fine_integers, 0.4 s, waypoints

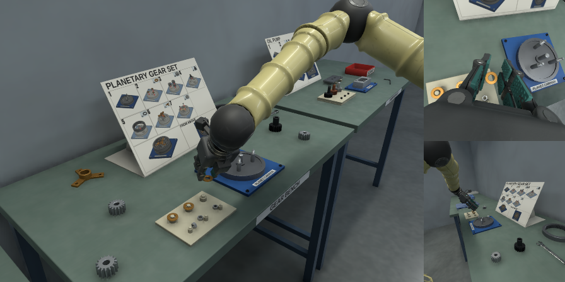R 733 57 92, 54 -34 -77, -54 -84 0, 26. Base. Camera 292 634 530, 53 -72 -44, -81 -59 0
73276,5726,9247,26826,-7851,9619,2551,0,0,0

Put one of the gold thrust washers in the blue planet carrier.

72620,-3464,11888,24409,-11685,8718,1989,25,0,4
